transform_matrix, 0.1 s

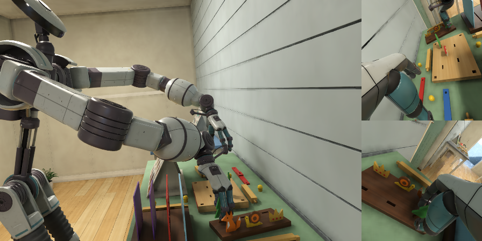R 708 -272 817, 0 0 -100, 23 -97 0, 29, tips 21 33 153, 30 83 155, 6 83 155. L 798 256 934, 0 0 -100, -43 90 0, 119, tips 21 14 152, 30 -130 154, 6 -130 154. Base. Camera 555 -1224 1252, 4 99 -11, 100 -5 -9
right matrix: 0.974 0.227 0.002 0.708 0.227 -0.974 -0.002 -0.272 0.001 0.002 -1.000 0.817; gripper: 0.029; thumb: 0.021 0.033 0.153; index: 0.030 0.083 0.155; middle: 0.006 0.083 0.155
left matrix: -0.904 -0.428 -0.001 0.798 -0.428 0.904 -0.001 0.256 0.001 -0.001 -1.000 0.934; gripper: 0.119; thumb: 0.021 0.014 0.152; index: 0.030 -0.130 0.154; middle: 0.006 -0.130 0.154
base: 0.000 0.000 0.000

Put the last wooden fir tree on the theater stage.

right matrix: 0.974 0.227 0.002 0.708 0.227 -0.974 -0.002 -0.271 0.001 0.003 -1.000 0.817; gripper: 0.021; thumb: 0.021 0.036 0.153; index: 0.030 0.078 0.155; middle: 0.006 0.078 0.155
left thumb: 0.021 0.013 0.152
